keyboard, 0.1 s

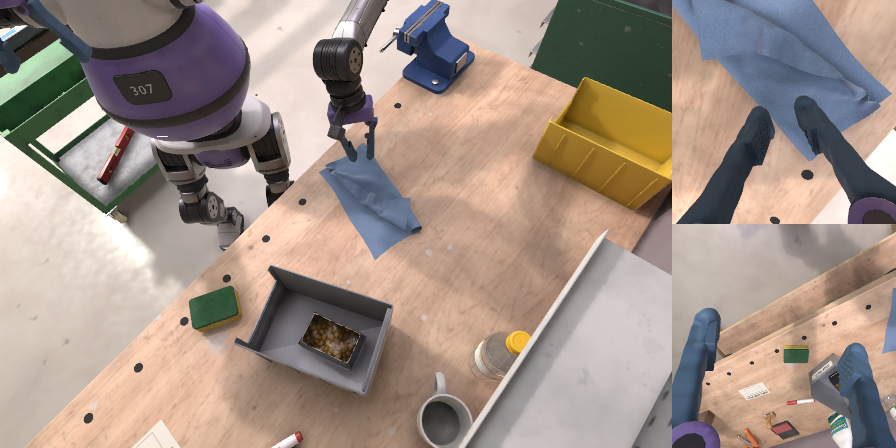R -477 363 492, 0 100 0, 100 0 6, 100. L -24 689 523, 13 96 -25, -99 14 1, 20. Camera 783, -10 89 45, 99 11 0

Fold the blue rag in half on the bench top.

L> d10 s3 q1 j3
